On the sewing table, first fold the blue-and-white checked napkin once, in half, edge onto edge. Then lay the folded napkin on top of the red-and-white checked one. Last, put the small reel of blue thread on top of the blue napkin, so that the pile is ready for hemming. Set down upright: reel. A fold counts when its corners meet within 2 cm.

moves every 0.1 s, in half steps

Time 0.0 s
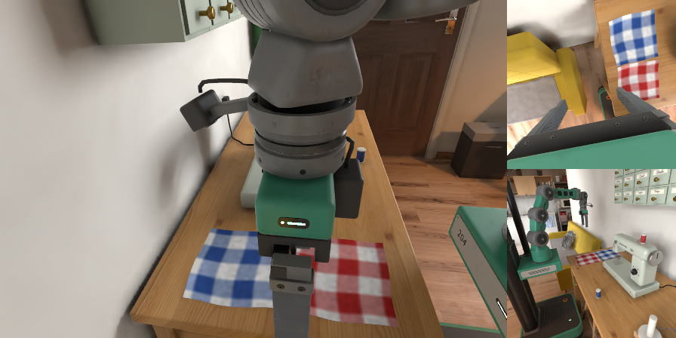C532 R507566297500600500518500598110e595490327

R500500500500500500460
R485512514501500506460
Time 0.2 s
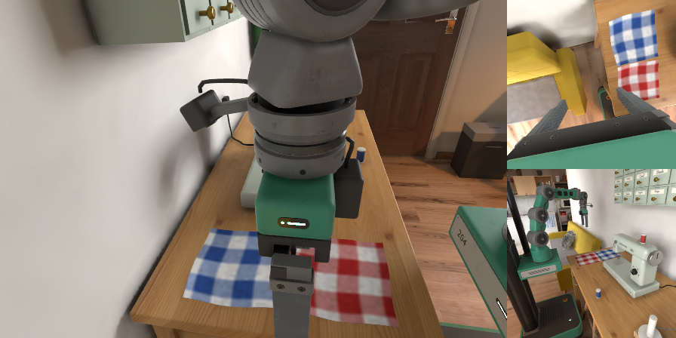C532 R507566297500600500518500598110e595490327

R461532533502500514460
R439552552503498522500
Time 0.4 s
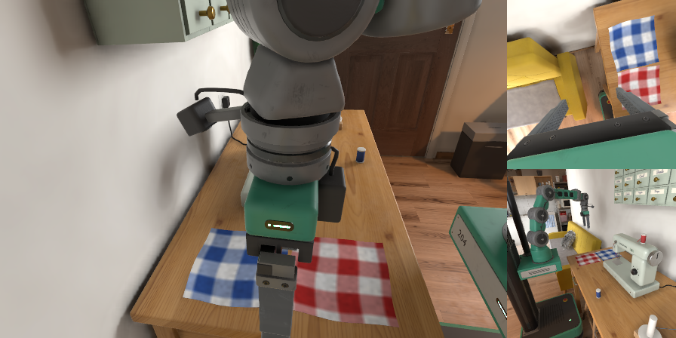C532 R502570301495600501518500598103e594490328

R426562562505498526460
R424566565506498529460
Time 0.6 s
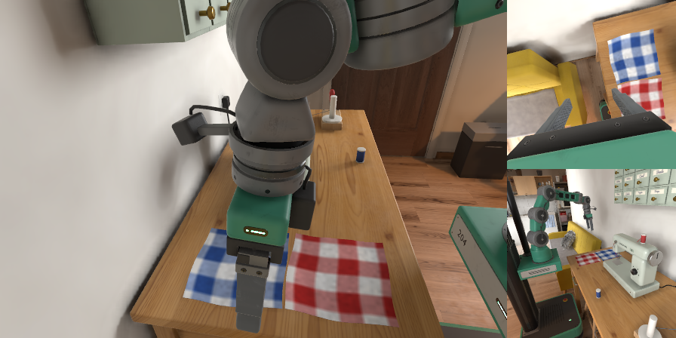C532 R495577307486599502517500598085e593491328

R423566567507498530460
R424568568506498532460
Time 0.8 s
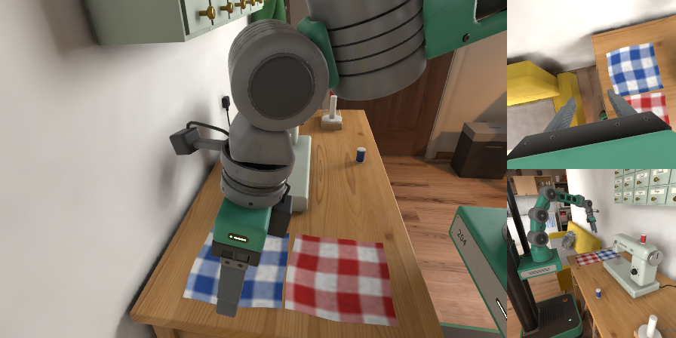C532 R487583313476597504517500599067e591492329

R426570569506500532460
R430570567506500529461
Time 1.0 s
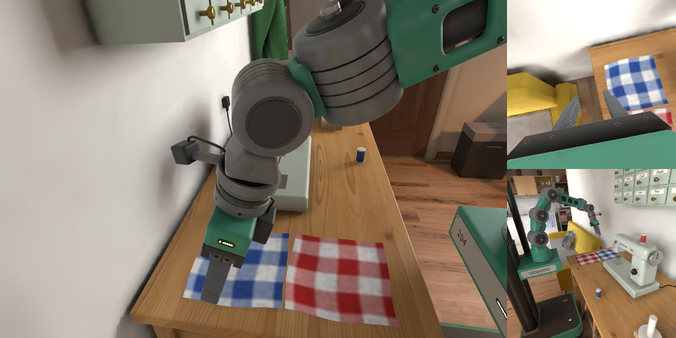C532 R480591320467594505517500599049e589493330

R430572567505498526500
R429572569504498525500
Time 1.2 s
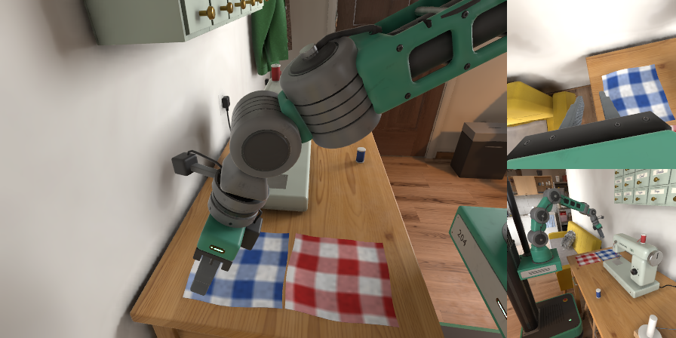C532 R473598327459591507516500599031e585496332

R429570569505498524500
R435566564503500520500
